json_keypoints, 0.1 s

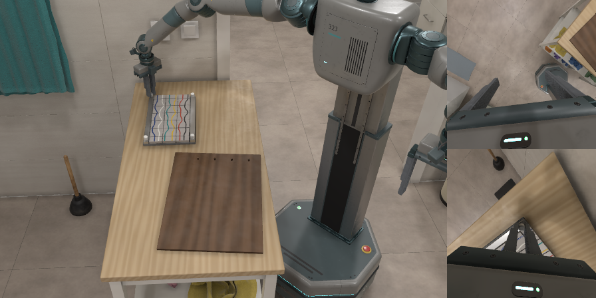R 291 -881 51, 0 0 -100, -100 2 0, 17. L 539 487 477, 0 0 -100, 0 -100 0, 128. Base. Camera 1397 626 1262, -56 -52 -65, -68 73 0
{"right": {"points": [290.2, -880.5, 171.3, 309.0, -881.2, 51.3, 272.2, -880.4, 51.2]}, "left": {"points": [539.2, 486.5, 597.2, 538.9, 412.5, 477.2, 538.9, 560.5, 477.2]}, "base": [0.0, 0.0, 0.000]}

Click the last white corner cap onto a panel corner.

{"right": {"points": [289.6, -879.2, 160.9, 303.6, -879.6, 40.9, 275.7, -879.0, 40.9]}, "left": {"points": [539.2, 486.3, 597.2, 539.0, 412.2, 477.3, 539.0, 560.2, 477.1]}, "base": [-0.2, -0.1, 0.000]}
